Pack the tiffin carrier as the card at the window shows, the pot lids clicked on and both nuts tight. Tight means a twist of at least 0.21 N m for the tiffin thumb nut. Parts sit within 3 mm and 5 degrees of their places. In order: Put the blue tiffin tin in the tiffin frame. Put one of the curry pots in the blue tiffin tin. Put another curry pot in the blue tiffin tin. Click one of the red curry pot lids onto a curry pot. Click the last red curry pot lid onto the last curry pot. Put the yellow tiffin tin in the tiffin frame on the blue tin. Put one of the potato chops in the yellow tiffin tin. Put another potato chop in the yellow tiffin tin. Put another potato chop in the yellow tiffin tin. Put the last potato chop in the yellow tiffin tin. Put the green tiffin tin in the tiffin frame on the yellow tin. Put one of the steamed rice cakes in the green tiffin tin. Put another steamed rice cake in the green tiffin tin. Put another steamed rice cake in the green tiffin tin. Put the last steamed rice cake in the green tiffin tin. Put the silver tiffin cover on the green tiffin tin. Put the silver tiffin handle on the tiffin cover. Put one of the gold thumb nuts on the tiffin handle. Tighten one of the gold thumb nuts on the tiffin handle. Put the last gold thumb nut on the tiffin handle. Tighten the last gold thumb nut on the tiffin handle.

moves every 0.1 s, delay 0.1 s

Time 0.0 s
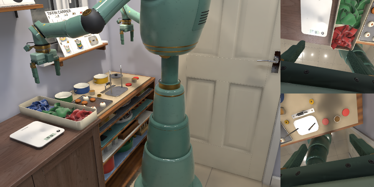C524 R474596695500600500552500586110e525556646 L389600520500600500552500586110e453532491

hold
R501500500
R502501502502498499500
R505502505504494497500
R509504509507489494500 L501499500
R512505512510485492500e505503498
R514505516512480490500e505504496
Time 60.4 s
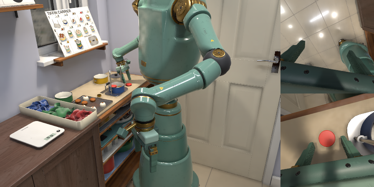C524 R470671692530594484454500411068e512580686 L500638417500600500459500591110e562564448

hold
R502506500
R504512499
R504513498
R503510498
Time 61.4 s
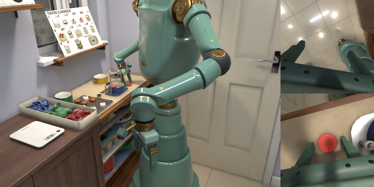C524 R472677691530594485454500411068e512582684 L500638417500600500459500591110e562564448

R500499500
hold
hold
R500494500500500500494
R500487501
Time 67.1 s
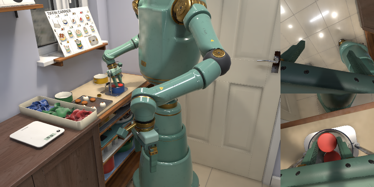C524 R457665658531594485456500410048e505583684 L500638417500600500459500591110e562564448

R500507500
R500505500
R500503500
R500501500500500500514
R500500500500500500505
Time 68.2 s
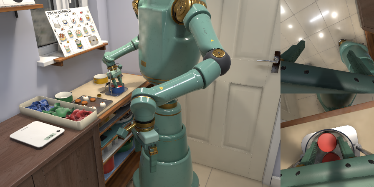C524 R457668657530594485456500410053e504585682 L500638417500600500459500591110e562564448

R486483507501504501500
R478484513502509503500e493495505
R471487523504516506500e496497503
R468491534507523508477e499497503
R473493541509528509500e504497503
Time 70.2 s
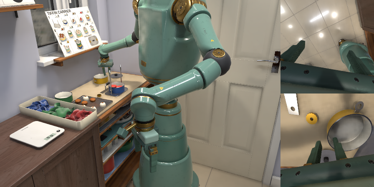C524 R429663712503598521401500513030e493583683 L500638417500600500459500591110e562564448

hold
R501504501
R501508503
R500513504
R498515504
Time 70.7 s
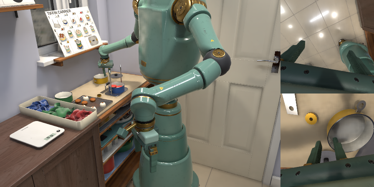C524 R429665713503598521401501513030e492583683 L500638417500600500459500591110e562564448

R499513503
R501508502
hold
R501501501
hold
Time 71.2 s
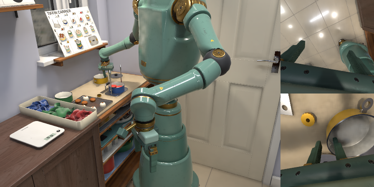C524 R429670714503598521401501513030e489584681 L500638417500600500459500591110e562564448

hold
hold
R500499500500500500470
hold
hold
R500500500
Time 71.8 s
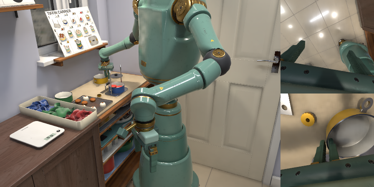C524 R429670714503598521401501513004e489584681 L500638417500600500459500591110e562564448

R500496499
R500490497
R500482495
R500475494
R500476495
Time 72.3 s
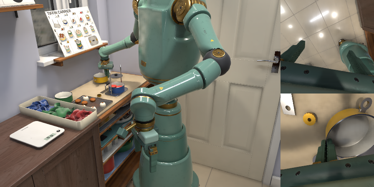C524 R429665712503598521401500513004e493583683 L500638417500600500459500591110e562564448

R499483497
R499490499
hold
hold
hold
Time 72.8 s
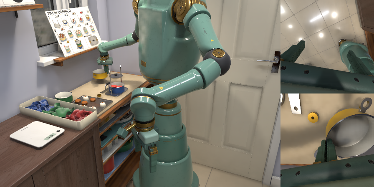C524 R429659711504598521401501513004e494581685 L500638417500600500459500591110e562564448

R501495496500507501500
R502491491500514501500
R503488488500520500500e501506494
R503487486500523500500
R502485485500525500500
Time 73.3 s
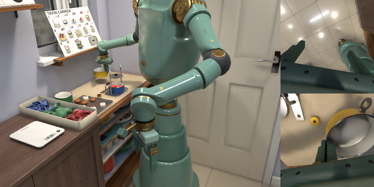C524 R430654707508598519408500539004e495583683 L500638417500600500459500591110e562564448

R502483485500526500500
R503483485499526500500
R503484485499526500500
R502485485500526499500
R501485486500526499500
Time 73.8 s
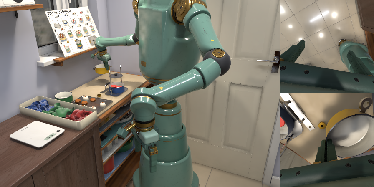C524 R432646699516598514435500576004e495585681 L500638417500600500459500591110e562564448

R500485486499525500500
R500485485499525500500e496503496
R500485485500526500500
R500485485500526500500
R500485486500526500500
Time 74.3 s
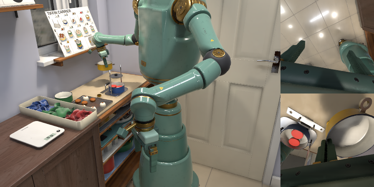C524 R432639692520598506472500596004e493586679 L500638417500600500459500591110e562564448

R500485486499526500500
R501485486499526500500
R502485485500526500500e503490511
R501485485500525500500e503490510
R501485485499525500500e503488511
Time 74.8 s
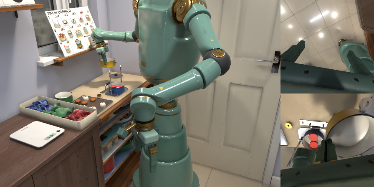C524 R433632685520598496518500598004e494582684 L500638417500600500459500591110e562564448

R500486486499526499500e503487512
R500487486499526499500e503488510
R500487486499526500500e504489509
R500487486500525500500e506490508
R501488486500525500500e506492507
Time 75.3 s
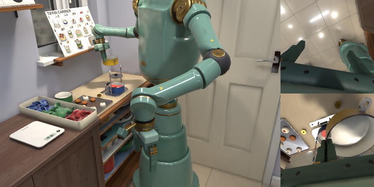C524 R433624677515598486564501577004e497575690 L500638417500600500459500591110e562564448

R501488486500526500500e507493506
R502490486500526500500e508495504
R503491486500525500500e509496502
R504494487499525500500e511498501
R504496488500525500500e511500500
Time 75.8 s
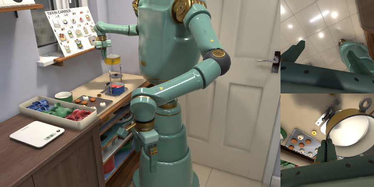C524 R434620670508598481590501544004e500573692 L500638417500600500459500591110e562564448

R505498487500526500500e512501499
R505499487500526500500e512503497
R505503487499525500500e513506494
R505508488499523500500e512508492
R503510492500515499500e508508493
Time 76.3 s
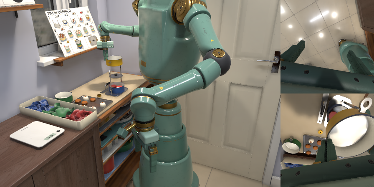C524 R437621663498598479600501495004e508576690 L500638417500600500459500591110e562564448

R502510495500507499500
hold
hold
hold
R501506501
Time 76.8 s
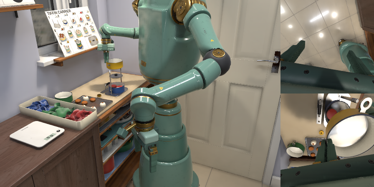C524 R438623661497598479599501489004e509577688 L500638417500600500459500591110e562564448

R501513500
R501518500
R501518500501500500500
R501515500
R501511500e503510490
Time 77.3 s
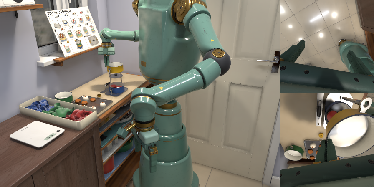C524 R438631661497598480599501489004e510581685 L500638417500600500459500591110e562564448

R500508500e502508492
R500507500e501505495
R500504500500500500500e501502498
Re501500500
hold
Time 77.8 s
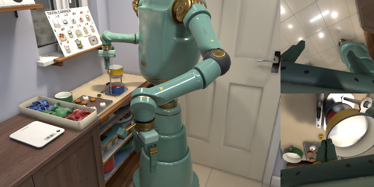C524 R438635661497598480599501489004e511584682 L500638417500600500459500591110e562564448

hold
R500506500
R500513500
R499523500
R499529500
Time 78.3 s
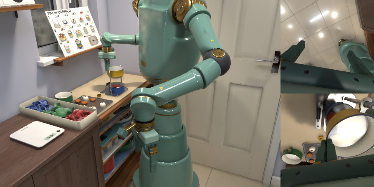C524 R438639661497598480599501489004e511585680 L500638417500600500459500591110e562564448

R500532501e500515481
R500531501
R500527501
R501520501
R501513500
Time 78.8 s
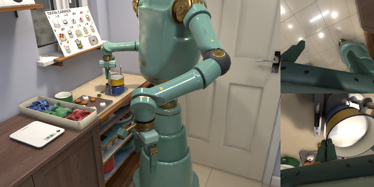C524 R438654661497598480599501489004e511592672 L500638417500600500459500591110e562564448

R501509500
hold
R501502500500500500517
hold
hold
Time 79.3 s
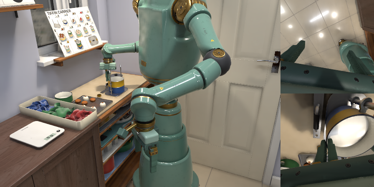C524 R438657661496598480599501489020e511593671 L500638417500600500459500591110e562564449

hold
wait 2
R500492502
R500485503500499500500
R498480502501497500500
R494480497502492500500
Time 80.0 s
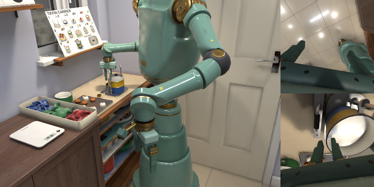C524 R438655662497598480599501489021e511592672 L500638417500600500459500591110e562564448

R485486486504483500500e478499506
R476494476507474500536e466503501
R470501472508469500500e459504496
R469505472509467501500e459504491
R468509470508466503500e462506485
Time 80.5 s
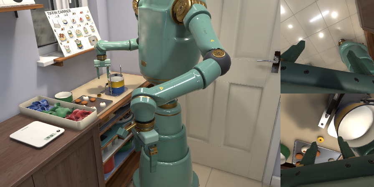C524 R428650652502600490596501530057e495592672 L500638417500600500459500591110e562564448

R468512467507466504500
R467513466507467505500
R467512465506467507500
R467512465505466508500
R466513465505466508500
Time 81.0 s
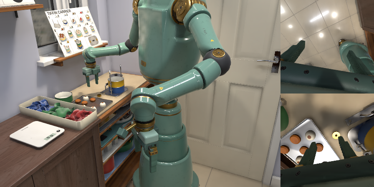C524 R411656635495600503561500579057e478594661 L500638417500600500459500591110e562564448

R466515466504468508500
R467517468502470508500
R473519474501476507500
R480519480501482505500
R488516488500490503500
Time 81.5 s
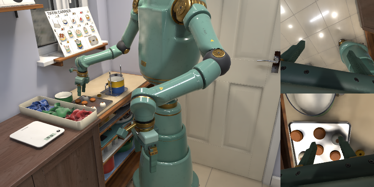C524 R396665619482598503514499599057e466594650 L500638417500600500459500591110e562564448

R494512493499497502500
R498507498
R500502499
hold
hold
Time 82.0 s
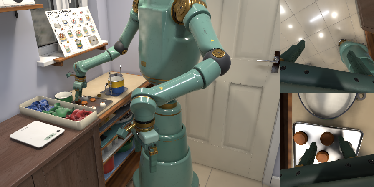C524 R393669616479598502508500600057e465594648 L500638417500600500459500591110e562564448

R499507501
R497513502
R496514502
R497511502
R498506501
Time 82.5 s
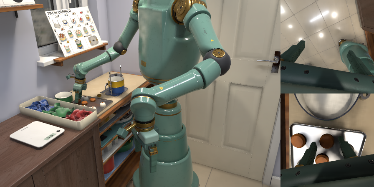C524 R392674617479598502508500600057e464594646 L500638417500600500459500591110e562564448

hold
hold
R501500501500500500478
hold
hold
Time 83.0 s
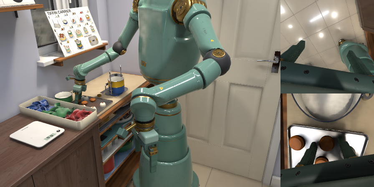C524 R391675617479598502508500600042e463594645 L500638417500600500459500591110e562564448

R500500500
R500499500
R500493500
R500486500
R500479499
R500475499
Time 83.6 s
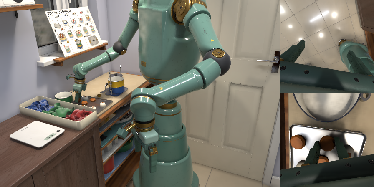C524 R391672617479598502508500600038e464594647 L500638417500600500459500591110e562564448

R500479500
R500487500
R500493500
R500497500
hold
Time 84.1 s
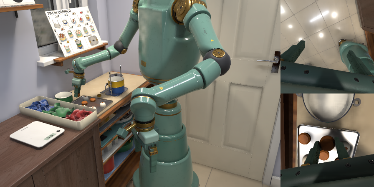C524 R391664617479598502509500600038e465593649 L500638417500600500459500591110e562564448

hold
R506498505500504500500
R514495511500508500500
R528490523500515500500
R540485533500521500500
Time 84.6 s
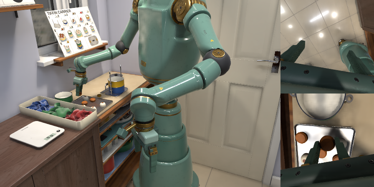C524 R395662620479598503516500599038e467594652 L500638417500600500459500591110e562564448

R547484540500525500500
R549485541500527499500
R549484541500529499500
R550482542501529499500e545492526
R551483543501529499500
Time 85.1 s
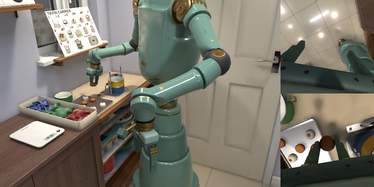C524 R419654641483598511559501580038e489594668 L500638417500600500459500591110e562564448

R551484543500529499500
R550486542500528499500
R547489539501526499500
R539497532501522499500
R531505525501517500500
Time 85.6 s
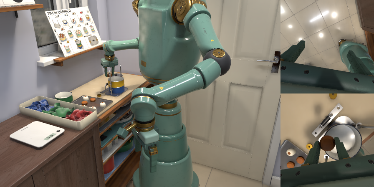C524 R443646662490598518590501544038e513588678 L500638417500600500459500591110e562564448

R518511515501510500500
R508511507
R502507502500501499500
hold
hold
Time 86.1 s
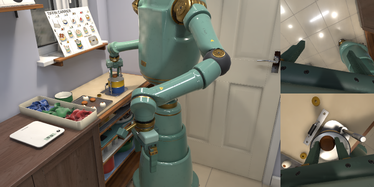C524 R449650668494598520595500532038e522586677 L500638417500600500459500591110e562564448

hold
R501506500
R501514500
R501521500
R500524500
R500519500
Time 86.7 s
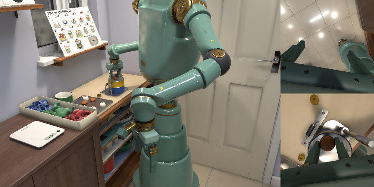C524 R450657668494598520595500532038e521588675 L500638417500600500459500591110e562564448

R500512500
hold
R500501500500500501515
R500500500500500501505
hold
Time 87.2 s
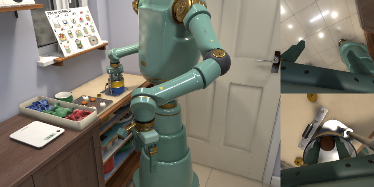C524 R450661668493598520595500532048e521588674 L500638417500600500459500591110e562564448

hold
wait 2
R500492499
R500484497
R501474495
R500470492499501499500e500497504
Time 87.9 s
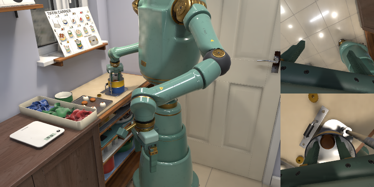C524 R449658668493598520595501532043e521588674 L500638417500600500459500591110e562564448

R488473485497505498500e485505499
R472481478494510498513e468516491
R457493472491514498500
R451504468490515498500
R450509463489516499500
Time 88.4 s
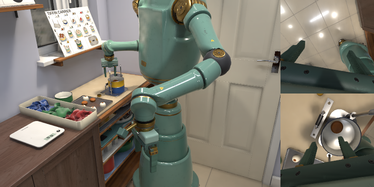C524 R440648658497599513598500520056e511593671 L500638417500600500459500591110e562564448

R453511458489516500500
R456511454489516501500
R457510454490516501500
R457510453490516502500
R456510452490516503500
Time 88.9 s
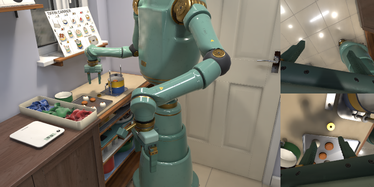C524 R416653636500600494600499491056e487600654 L500638417500600500459500591110e562564448

R457512450490516504500
R458514450490516505500
R462517454491515505500
R467518460492513505500
R474519469494510504500
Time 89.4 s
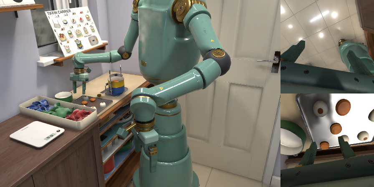C524 R393661608491597476592499461056e468598633 L500638417500600500459500591110e562564448

R481519478496507503500
R490516488
R496511495500501502500
R500506500
hold
